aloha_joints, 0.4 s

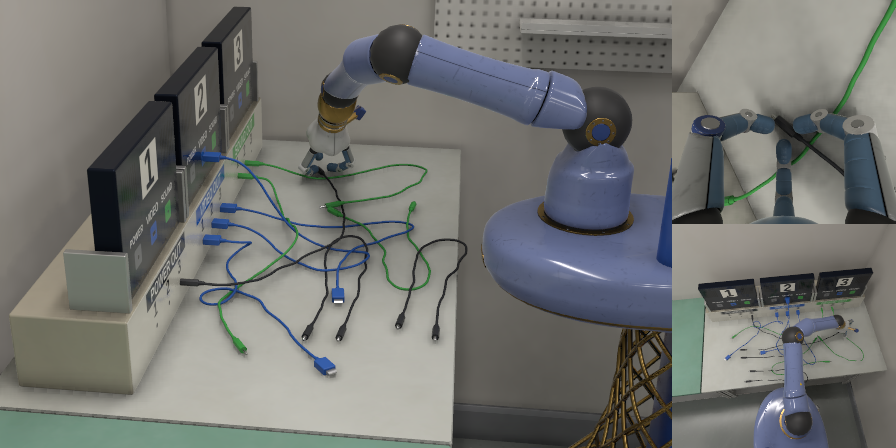R joints -2 70 -56 85 69 28 172, 565 -404 817, 21 -49 -85, -35 77 -53, 24, tips 0 -20 133, 17 10 133, -17 10 133. Torso joints 523. Base. Camera 300 1646 1645, 10 -90 -42, -99 -12 1
[-0.033, 1.230, -0.981, 1.492, 1.208, 0.492, 2.994, 0.17, 0.000, -0.020, 0.133, 0.017, 0.010, 0.133, -0.017, 0.010, 0.133, 0.523, 0.000, 0.000, 0.000]

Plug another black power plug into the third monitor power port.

[-0.001, 1.267, -0.954, 1.455, 1.231, 0.469, 2.983, 0.17, 0.000, -0.020, 0.133, 0.018, 0.010, 0.133, -0.018, 0.010, 0.133, 0.523, 0.000, 0.000, 0.000]
